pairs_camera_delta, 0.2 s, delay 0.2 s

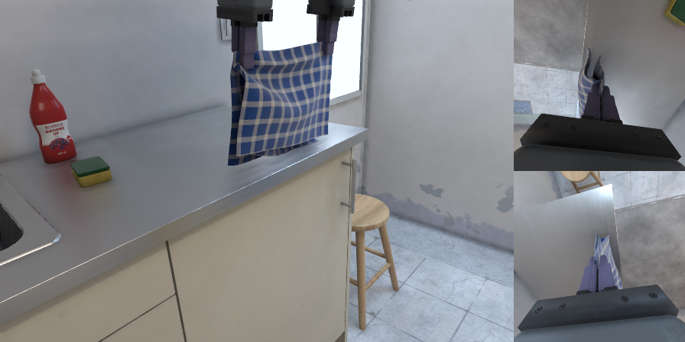R 161 -287 848, -3 88 47, 70 36 -62, 7. L -25 -206 680, -3 88 47, -72 -34 61, 7. Base. Camera 1203, -7 -92 -38

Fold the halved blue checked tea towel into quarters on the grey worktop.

R: position x=+54 y=+21 z=-49 rotation rx=-0.2 ry=+0.0 rz=-0.1 grip=-1 | L: position x=+54 y=+21 z=-49 rotation rx=-0.1 ry=+0.1 rz=-0.2 grip=-1 | base forward=+0 left=+0 turn_left=+0.0
